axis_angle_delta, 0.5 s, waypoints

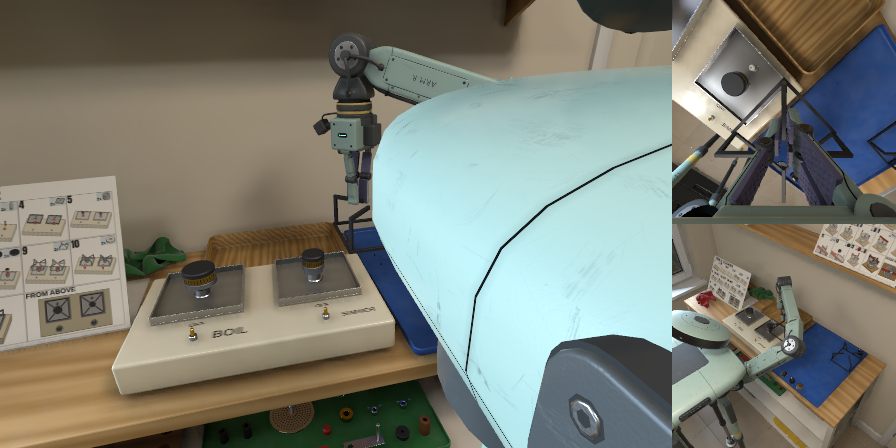R 669 99 219, 0 0 -100, 75 -66 0, 6. Base. Camera 6 233 443, 91 -13 -39, -15 -99 -4

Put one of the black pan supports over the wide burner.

position: -1.4 19.2 0.0; rotation: -0.12 0.26 -0.96 0.5; gripper: 0.0
base: 0.0 0.0 0.0
